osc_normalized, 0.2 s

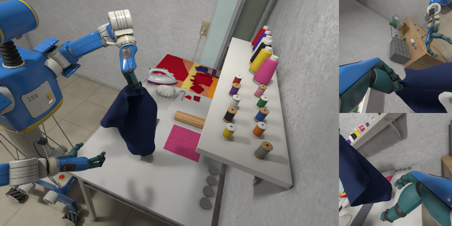R 524 -179 259, -6 91 -40, 99 0 -15, 80, tips 15 0 125, 21 94 126, 4 94 125. L 625 -11 498, 37 9 -92, -40 91 -7, 0, tips 16 -37 126, 22 -51 126, 4 -49 125. Base. Camera 844 -543 917, -10 73 -68, 94 29 16

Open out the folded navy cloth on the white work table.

[-0.017, -0.020, 0.043, 0.009, 0.038, -0.003, -0.67, 0.000, 0.000, 0.000, 0.000, 0.000, 0.000, 0.000, 0.000, 0.000, 0.054, -0.031, -0.003, -0.012, 0.000, -0.192, 1.00, 0.000, 0.000, 0.000, 0.000, 0.000, 0.000, 0.000, 0.000, 0.000, 0.000, 0.000, 0.000]
